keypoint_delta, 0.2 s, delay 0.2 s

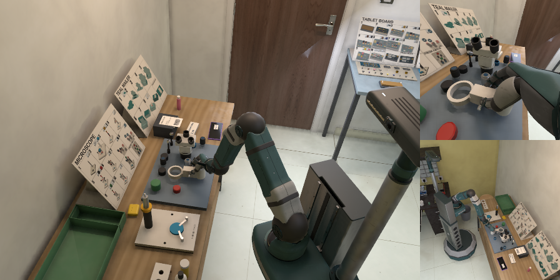R -39 1236 1195, -60 80 8, 14 0 99, 26, tips 14 26 124, 23 67 126, 6 68 125. Base. Camera 1321, 2 66 75, 100 -4 0

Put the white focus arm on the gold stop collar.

R479422469508501499499503470t504528490i498485495m500487495
